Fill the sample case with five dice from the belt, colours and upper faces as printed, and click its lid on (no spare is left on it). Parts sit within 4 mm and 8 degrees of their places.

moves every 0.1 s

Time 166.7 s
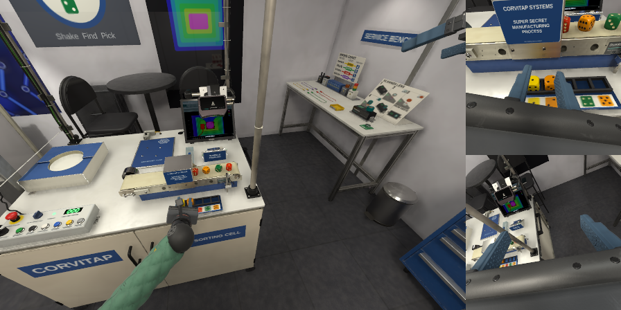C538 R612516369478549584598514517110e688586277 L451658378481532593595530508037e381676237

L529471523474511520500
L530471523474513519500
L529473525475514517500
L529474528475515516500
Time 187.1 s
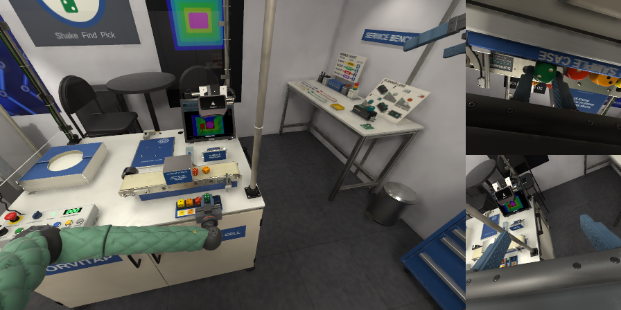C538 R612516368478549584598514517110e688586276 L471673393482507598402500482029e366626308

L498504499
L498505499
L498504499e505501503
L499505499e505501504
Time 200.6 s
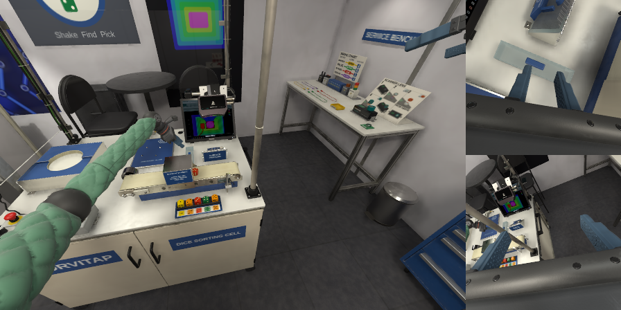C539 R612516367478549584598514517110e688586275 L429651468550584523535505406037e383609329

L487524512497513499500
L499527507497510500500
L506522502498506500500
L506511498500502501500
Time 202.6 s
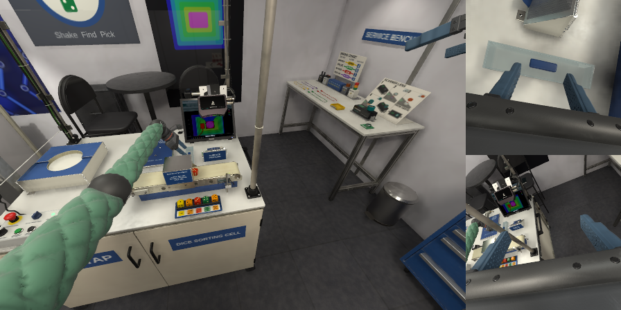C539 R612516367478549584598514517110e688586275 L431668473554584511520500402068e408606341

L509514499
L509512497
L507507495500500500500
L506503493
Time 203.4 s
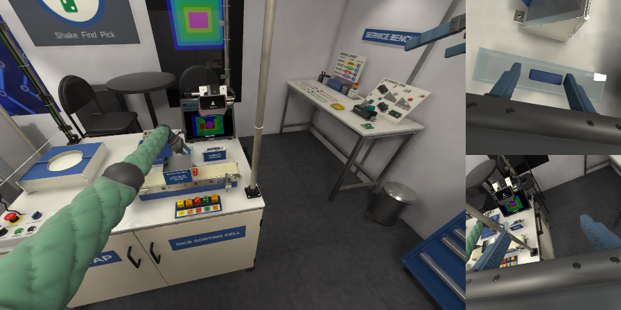C539 R611516367478549584598514517110e688586276 L435675475554584511520500402068e418600346

hold
L501498491500500500460
L501498491500500500460
L501498491500500500460
L501498491500500500460
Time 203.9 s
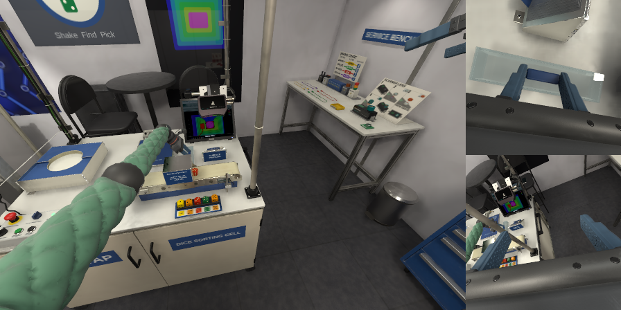C539 R611516367478549584598514517110e688586276 L435675475553584511520500402050e418600346

L501498491500500500490
L501498491500500500490
L500494492500500500490
L500486493
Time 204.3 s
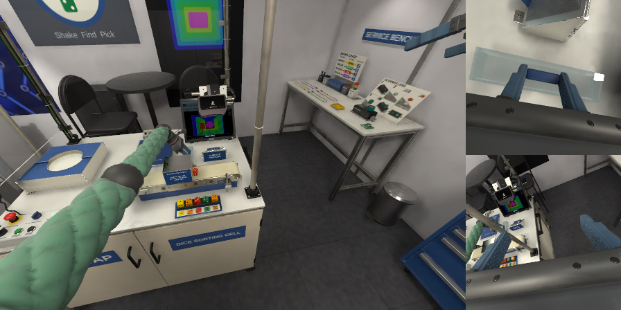C539 R611516367478549584598514517110e688586275 L435675475553584511520500402049e417601345

L500474493500499500500
L499464492500496500500
L499457492499494500500
L503446490498491501500
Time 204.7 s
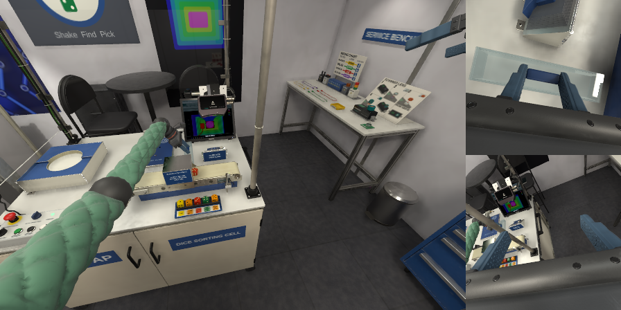C539 R611516366478549584598514517110e688586275 L435662473552585513525499403049e406610338

L509439488497487502500
L513435483496483503500
L515437479496481503500
L515440473496478502500
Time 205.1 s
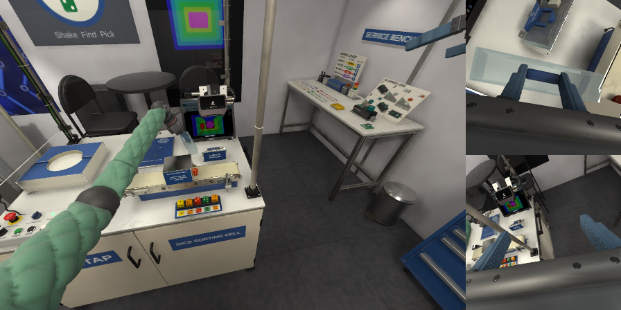C539 R612516367478549584598514517110e688586275 L440637467544588520546497411049e397615333

L515443467496476502500
L515450461496475502500
L518453457497473502500
L519460452498471501500
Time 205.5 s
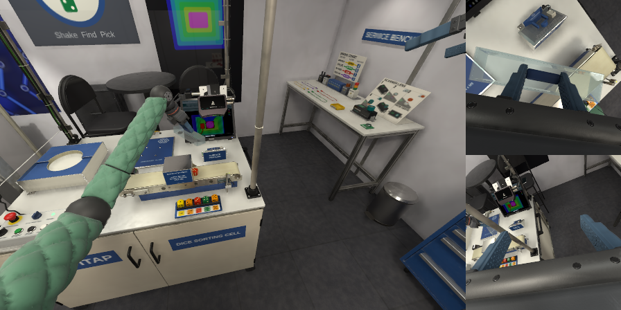C539 R612516367478549584598514517110e688586276 L447615451531590530576495436049e391621327

L519467450499472501500
L518474447500471500500
L517480446501470500500e503516490
L515490443503470499500e482505487
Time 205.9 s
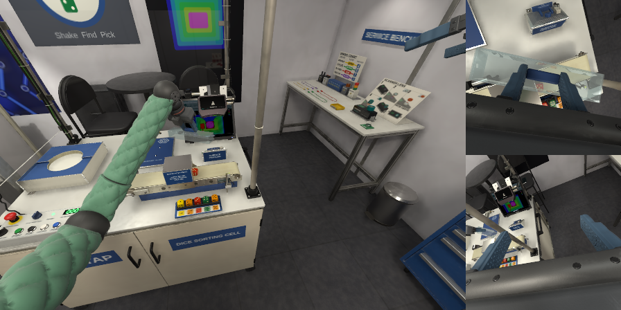C539 R612516367478549584598514517110e688586276 L455604430515590541596496473049e390629322

L514498440504471500500e462489487
L510514441505474500500e457486484
L508528446505479500500e474504480
L506542453505485501500e489522475
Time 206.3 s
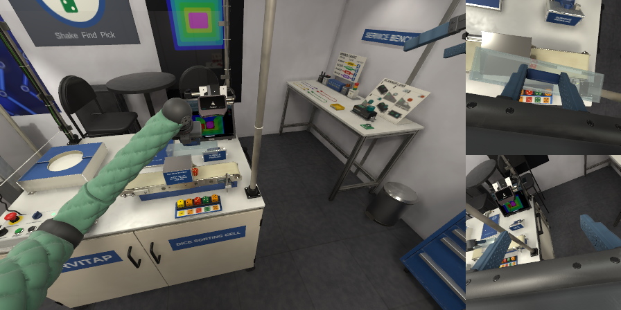C538 R611516367478549584598514517110e688586276 L460609406497586551599497511049e375627314

L505552463504491503500e495530472
L502561471502495503500e494530468
L499567476501498502500e492529465
L497566482e493526466
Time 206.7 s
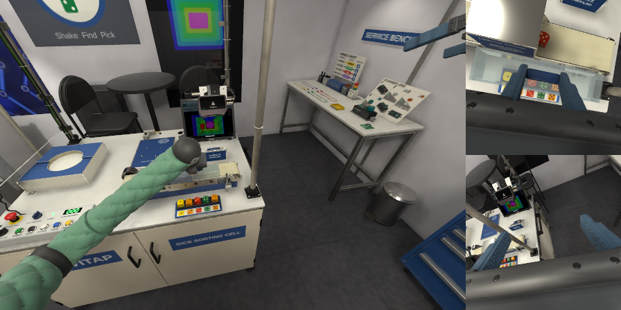C538 R612516368478549584598514517110e688586276 L461635393490584553598500520049e371640300

L496561487e496522470
L498553492e499518477
L500539497e502513486
L500527499e503509492
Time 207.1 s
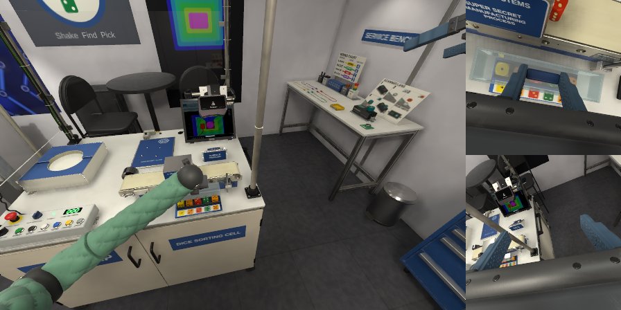C538 R612516368478549584598514517110e688586276 L461658390489584553598500520049e369647289

L500515499e503504497
L500507498
hold
L499498499
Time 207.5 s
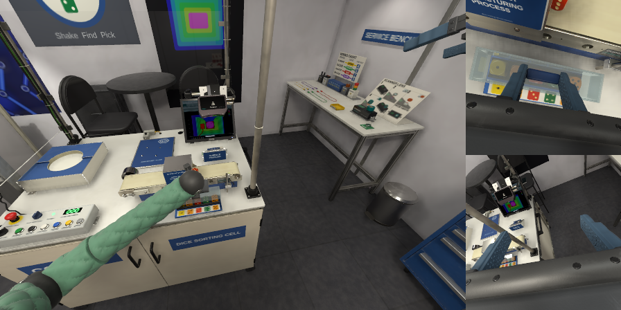C538 R612516368478549584598514517110e688586276 L461662390490584553598500519049e369649287

hold
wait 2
L499499499
L498501499
L497503498
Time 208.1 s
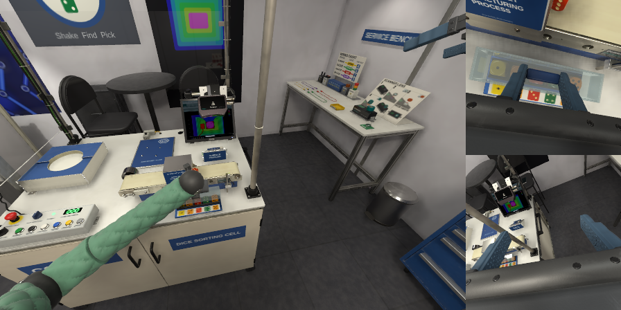C538 R612516368478549584598514517110e688586276 L461663390490584553598500519049e369649287

L497504498
L498504499
L499505499
L499505499
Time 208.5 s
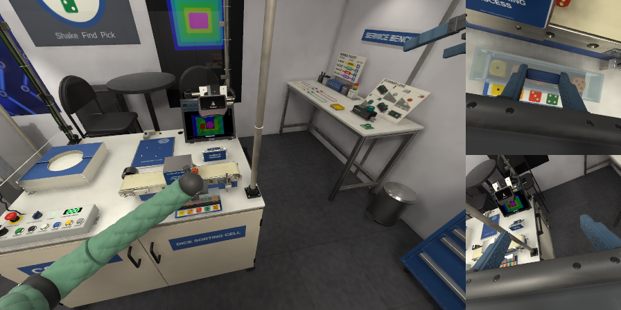C538 R612516368478549584598514517110e688586276 L460665390490584553598500519049e369649286

L499504499
L499504499
L499505498
L499505498
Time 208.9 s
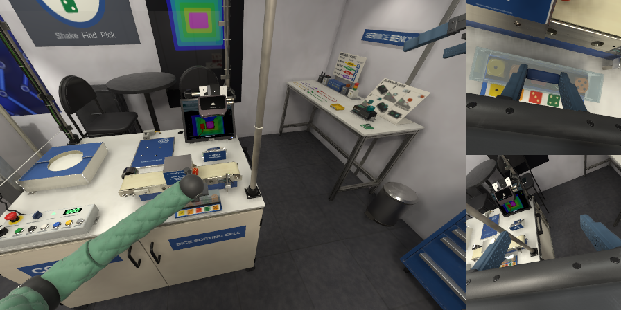C538 R612516368478549584598514517110e688586276 L460668390490584553598500519049e369650285

L499504498
L499504498
L500504498
L500505498
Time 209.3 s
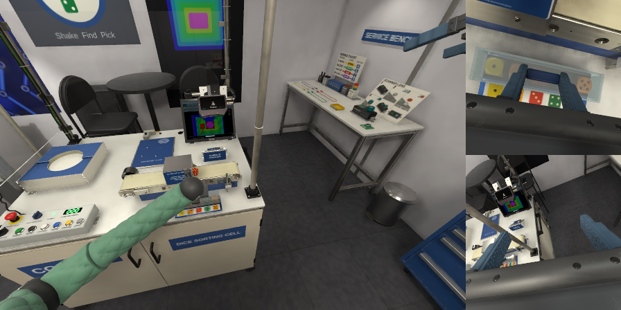C538 R612516368478549584598514517110e688586276 L460670390489584554598500519049e369651284

L500505498500500500500
L499505498
L499505498
L499507499
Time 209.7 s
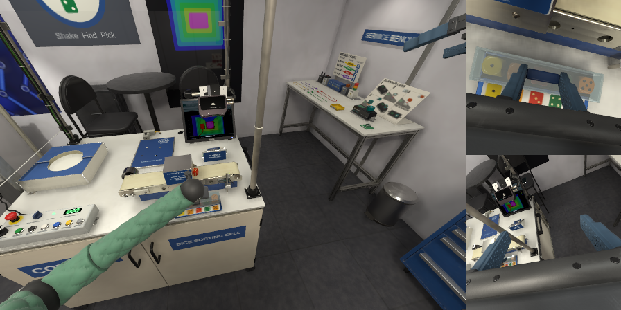C538 R612516368478549584598514517110e688586276 L460672390489583554598500520049e369652283

L499509499
L499510499
L499499499
hold
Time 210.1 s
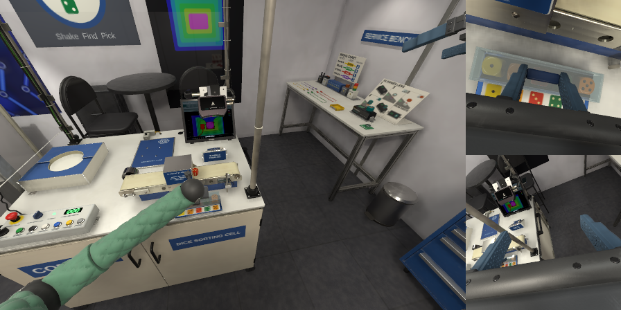C538 R611516368478549584598514517110e688586277 L460672391489583554598500520049e369652284

hold
hold
hold
hold
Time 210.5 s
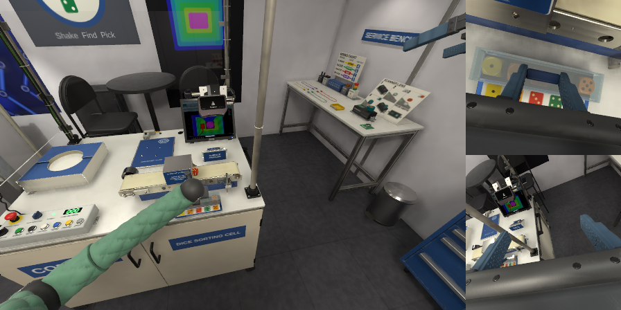C538 R612516368478549584598514517110e688586276 L460672390489584554598500519049e369652283

L499497498
L498496498
hold
L499495498
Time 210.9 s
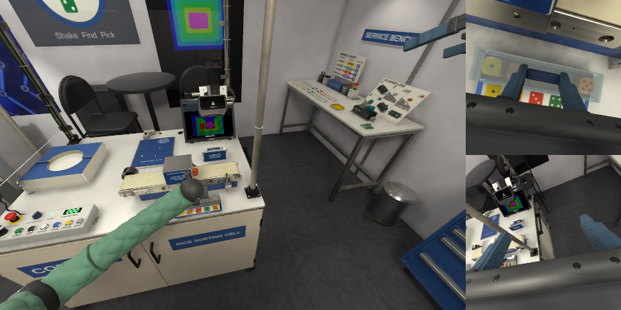C538 R612516368478549584598514517110e688586276 L460672390489584554598500519049e369652283

hold
hold
hold
L499498498
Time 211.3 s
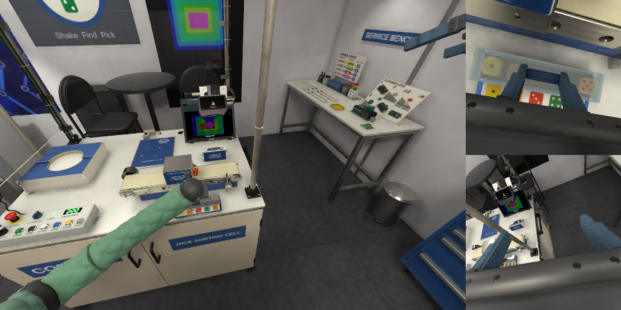C538 R612516367478549584598514517110e688586276 L460672390489584554598500519049e369652283

hold
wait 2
L500498499500500500523
hold
hold
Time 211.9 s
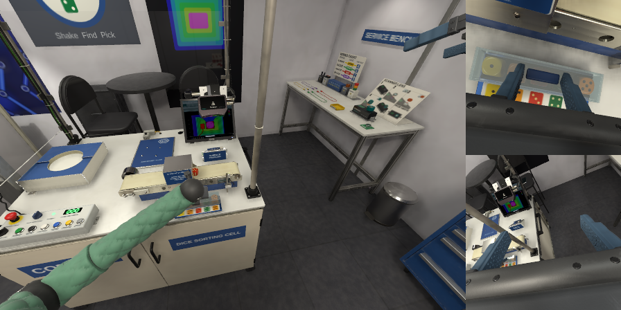C538 R612516368478549584598514517110e688586276 L460672390489584554598500519068e369652283

hold
L499499499
L499495497
L500489494
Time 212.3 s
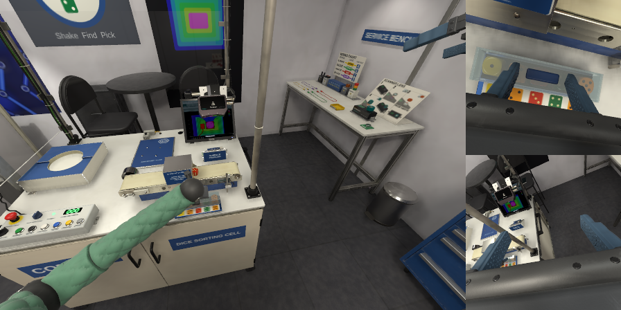C538 R612516368478549584598514517110e688586276 L460671390489584554598500519072e369652283

L501480488
L500471482
L496462476
L491453470e488488503
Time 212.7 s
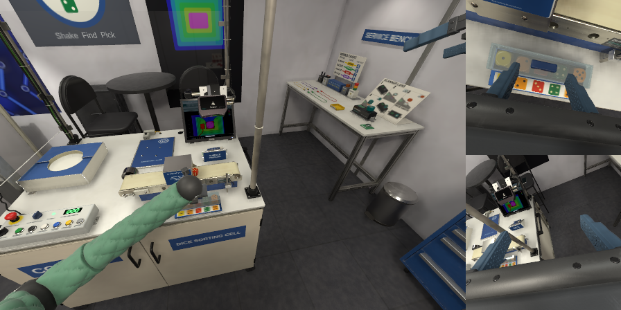C538 R612516368478549584598514517110e688586276 L460660383489583554598500519072e367650283

L483453470e482485500
L475457473e479484496
L474466478e480487494
L478472482e484489495
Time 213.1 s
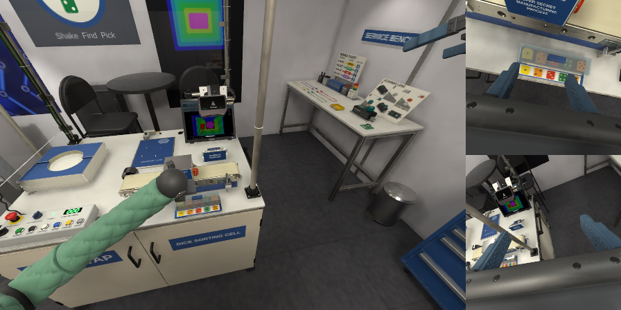C538 R612516368478549584598514517110e688586277 L451642372490583554598500519072e358644281

L487483488e491493498
L495494495
L499498498
hold
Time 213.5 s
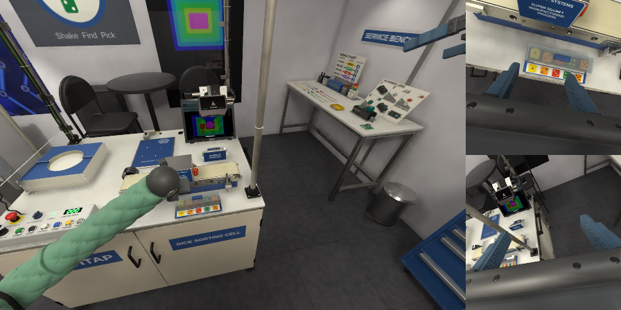C538 R612516368478549584598514517110e688586277 L448638370489584554598500519072e355642280

hold
hold
L498499498
L497499498
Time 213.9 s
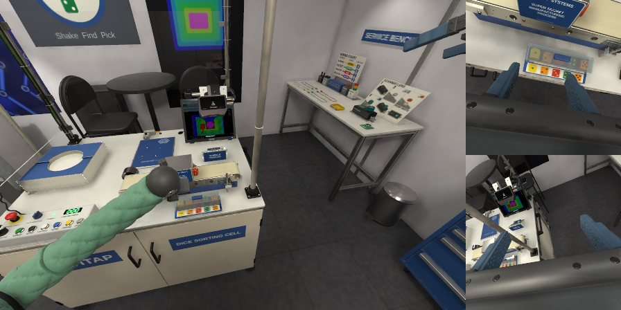C538 R612516368478549584598514517110e688586276 L448638369489584554598500519072e355642279

hold
hold
hold
hold
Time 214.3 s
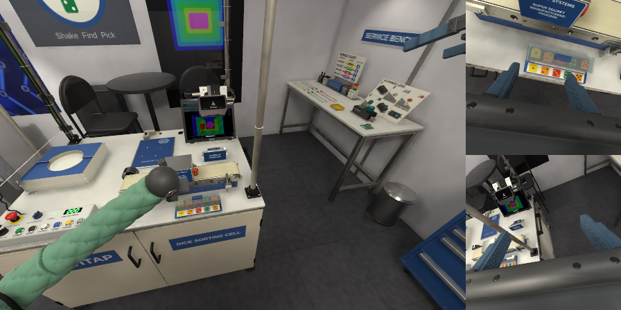C538 R612516368478549584598514517110e688586276 L448639369489584554598500519072e355642279

hold
hold
hold
hold
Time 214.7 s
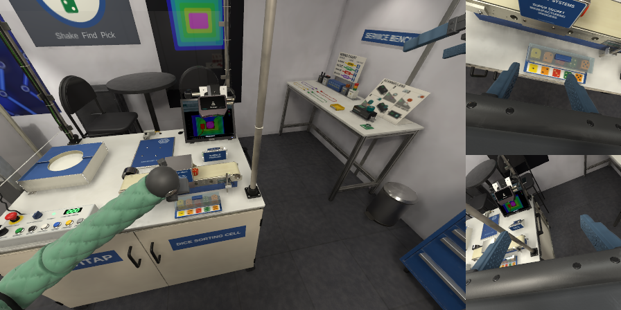C538 R612516368478549584598514517110e688586276 L448638369489584554598500519072e355642279

done
